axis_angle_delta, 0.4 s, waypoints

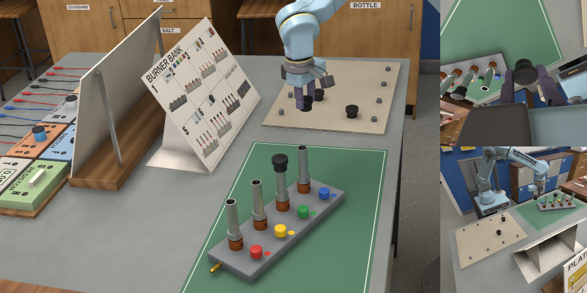R 526 276 189, 0 0 -100, -42 -91 0, 34. Base. Camera 257 1522 860, 31 -80 -52, -95 -30 -11

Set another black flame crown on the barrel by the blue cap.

position: -1.2 8.8 0.1; rotation: 0.23 -0.27 0.93 0.7; gripper: 2.4
base: 0.0 0.0 0.0
